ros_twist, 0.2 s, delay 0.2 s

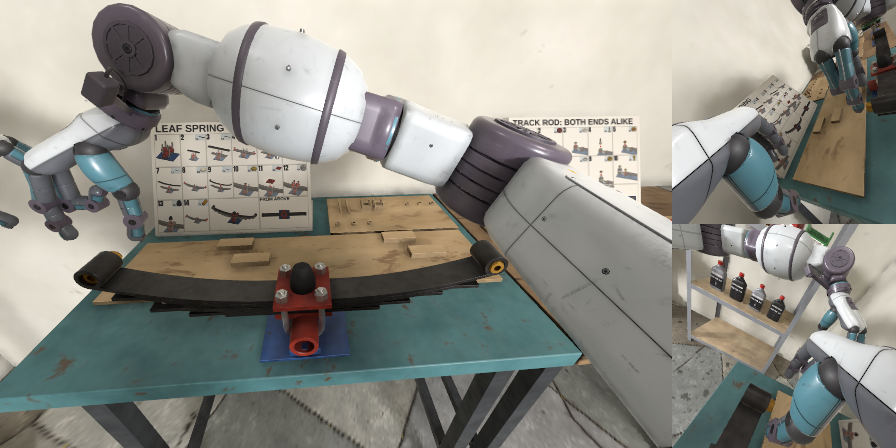R 612 312 191, -9 6 -99, 2 100 6, 47, tips 21 12 153, 21 104 155, 9 54 93. L 711 493 186, 17 -20 -97, -63 73 -26, 57, tips 21 -19 153, 30 -97 155, 6 -96 155. Base. Head -4 31. Camera 271 -6 390, 85 -6 -52, -7 -100 0

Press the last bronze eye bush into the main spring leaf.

right_twist: {linear: {x: -0.003, y: 0.000, z: -0.021}, angular: {x: 0.00, y: 0.00, z: 0.00}}
right_gripper: {position: 0.047}
right_thumb: {thumb_x: 0.000, thumb_y: 0.000, thumb_z: 0.000}
right_index: {index_x: 0.000, index_y: 0.000, index_z: 0.000}
right_middle: {middle_x: 0.000, middle_y: 0.000, middle_z: 0.000}
left_twist: {linear: {x: 0.000, y: 0.000, z: 0.000}, angular: {x: 0.00, y: 0.00, z: 0.00}}
left_gripper: {position: 0.057}
left_thumb: {thumb_x: 0.000, thumb_y: 0.000, thumb_z: 0.000}
left_index: {index_x: 0.000, index_y: 0.000, index_z: 0.000}
left_middle: {middle_x: 0.000, middle_y: 0.000, middle_z: 0.000}
cmd_vel: {linear: {x: 0.000, y: 0.000}, angular: {z: 0.00}}
head: {pan: 0.00, tilt: 0.00}
